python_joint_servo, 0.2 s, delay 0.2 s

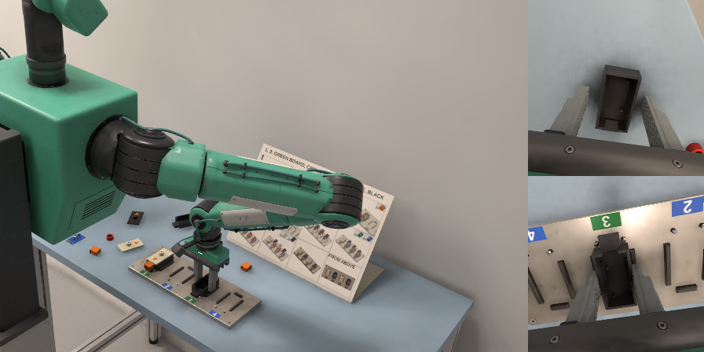R joints 75 49 -126 131 -132 64 95, 322 -212 38, 0 0 -100, -1 100 0, 35. L joints 70 61 -111 113 -117 60 17, 438 322 20, 0 0 -100, 70 71 0, 58. Torso joints 800. Base. Camera -720 -1057 1126, 72 48 -49, 59 -80 8
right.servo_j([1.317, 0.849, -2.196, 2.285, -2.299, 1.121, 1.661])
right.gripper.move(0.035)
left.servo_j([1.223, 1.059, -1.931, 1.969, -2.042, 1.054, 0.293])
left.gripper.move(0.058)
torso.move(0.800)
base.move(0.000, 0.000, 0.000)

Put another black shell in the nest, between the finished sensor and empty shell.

right.servo_j([1.310, 0.845, -2.196, 2.276, -2.303, 1.118, 1.661])
right.gripper.move(0.025)
left.servo_j([1.223, 1.061, -1.930, 1.969, -2.040, 1.054, 0.299])
left.gripper.move(0.018)
